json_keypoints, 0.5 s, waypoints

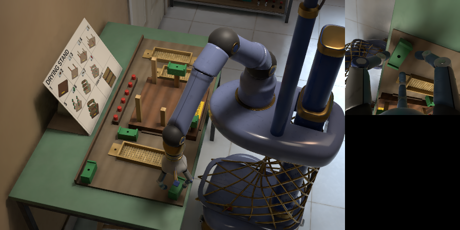R 234 449 72, -1 0 -100, 100 -8 -1, 62, tips 0 -39 146, 34 19 146, -33 19 147. Base. Camera -87 1312 1420, 24 -63 -74, -93 -36 0
{"arm": {"points": [235.1, 449.3, 192.2, 193.5, 452.5, 72.6, 274.9, 446.0, 71.9], "thumb": [0.0, -38.9, 146.5], "index": [33.7, 19.5, 146.5], "middle": [-33.5, 19.2, 146.6]}, "base": [0.0, 0.0, 0.000]}

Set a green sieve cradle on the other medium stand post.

{"arm": {"points": [234.8, 448.9, 175.6, 194.0, 451.7, 55.6, 275.6, 445.8, 55.6], "thumb": [0.0, -39.5, 146.6], "index": [33.5, 19.6, 146.3], "middle": [-34.1, 19.6, 146.3]}, "base": [0.0, -0.1, 0.000]}
